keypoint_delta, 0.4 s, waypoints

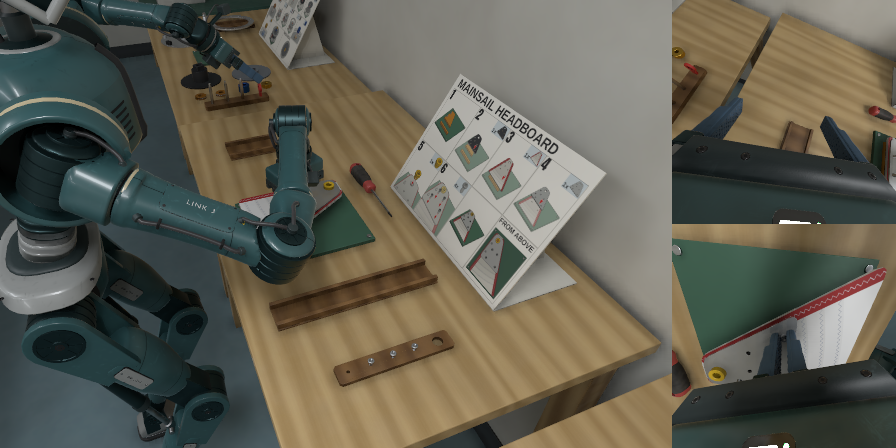R -85 650 841, -1 100 0, -77 -1 -63, 10. L -230 511 1259, 60 71 37, 52 0 -85, 110. Base. Camera 1541, 0 63 77, 100 0 0

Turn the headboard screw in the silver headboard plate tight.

R500500500475499526525500475 L500500500 B500500500
